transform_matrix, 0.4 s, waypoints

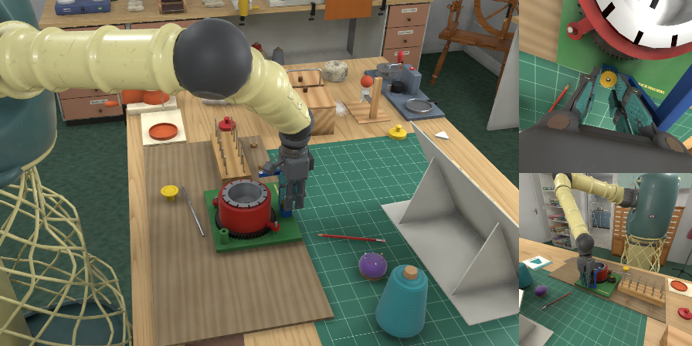R 702 -329 73, 0 0 -100, 12 99 0, 25. Base. Camera 219 -1276 919, 31 75 -58, 92 -38 0
matrix: -0.993 0.118 0.000 0.702 0.118 0.993 0.002 -0.329 0.000 0.002 -1.000 0.073; gripper: 0.025
base: 0.000 0.000 0.000

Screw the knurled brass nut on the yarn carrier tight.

matrix: -0.879 0.477 0.001 0.700 0.477 0.879 0.001 -0.334 0.000 0.001 -1.000 0.073; gripper: 0.021
